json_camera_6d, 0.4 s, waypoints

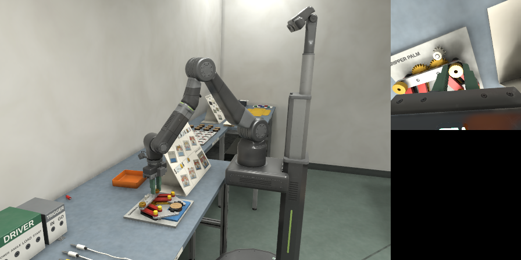R -177 270 1333, 1 97 24, 55 -20 81, 27. Base. Camera 644, 0 -97 -24
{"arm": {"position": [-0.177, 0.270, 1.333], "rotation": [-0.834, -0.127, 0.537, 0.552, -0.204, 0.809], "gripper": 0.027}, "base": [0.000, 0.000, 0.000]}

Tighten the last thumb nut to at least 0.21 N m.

{"arm": {"position": [-0.177, 0.269, 1.332], "rotation": [-0.095, -0.237, 0.967, 0.995, -0.030, 0.090], "gripper": 0.000}, "base": [0.000, 0.000, 0.000]}
